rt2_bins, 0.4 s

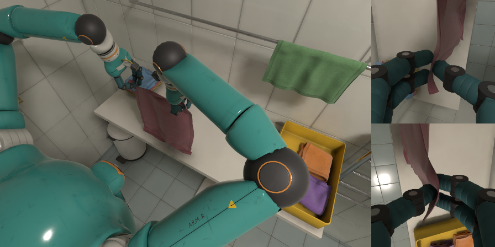R 447 -74 1176, 30 10 -95, 95 5 30, 0, tips 0 -5 142, 12 6 145, -12 7 145. L 435 128 1177, 31 -6 -95, -95 -6 -31, 0, tips 0 7 144, 12 -8 146, -12 -8 145. Base. Camera 94 -349 1667, 48 37 -79, 58 -81 -2

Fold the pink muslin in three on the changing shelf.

0 128 128 128 128 128 128 255 128 128 128 128 128 128 128 128 128 128 128 128 128 128 128 255 128 128 128 128 128 128 128 128 128 128 128 128
